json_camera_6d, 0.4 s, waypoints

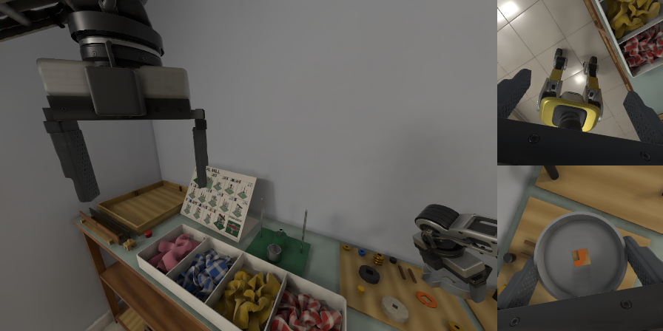R 540 298 444, 50 81 30, 9 30 -95, 95. L -119 20 199, 0 95 30, 96 -9 28, 110. Base. Camera 1394, 0 -95 -30
{"right": {"position": [0.540, 0.298, 0.444], "rotation": [0.860, -0.504, -0.073, 0.094, 0.298, -0.950], "gripper": 0.095}, "left": {"position": [-0.119, 0.020, 0.199], "rotation": [-0.295, -0.287, 0.912, 0.956, -0.088, 0.281], "gripper": 0.110}, "base": [0.000, 0.000, 0.000]}

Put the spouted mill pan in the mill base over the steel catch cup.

{"right": {"position": [0.457, 0.249, 0.475], "rotation": [0.834, -0.548, 0.060, 0.257, 0.290, -0.922], "gripper": 0.085}, "left": {"position": [-0.119, 0.020, 0.199], "rotation": [-0.295, -0.287, 0.912, 0.956, -0.088, 0.281], "gripper": 0.110}, "base": [0.000, 0.000, 0.000]}
